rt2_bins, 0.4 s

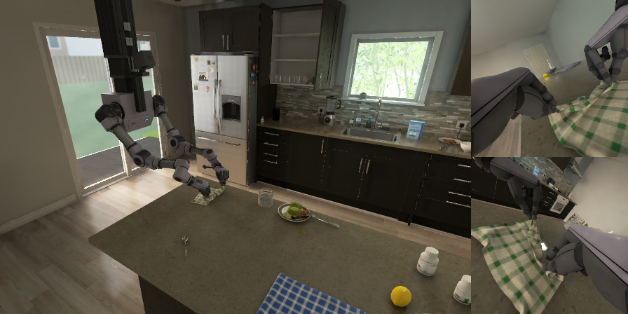R 664 -106 39, 12 19 -97, 81 56 21, 0, tips 14 40 125, 21 49 125, 5 48 126, -12 43 56, -28 40 51. L 705 38 55, 40 -44 -80, -73 37 -57, 0, tips 15 -42 125, 21 -51 126, 5 -46 124, -12 -43 56, -28 -40 51. Base. Camera 1436 -1276 852, -40 84 -37, 90 43 0

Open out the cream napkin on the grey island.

0 146 118 151 146 113 153 254 128 128 128 128 128 128 128 128 128 128 128 128 128 128 128 123 126 136 130 130 130 255 128 128 128 128 128 128 128 128 128 128 128 128 128 128 128 128 128 128
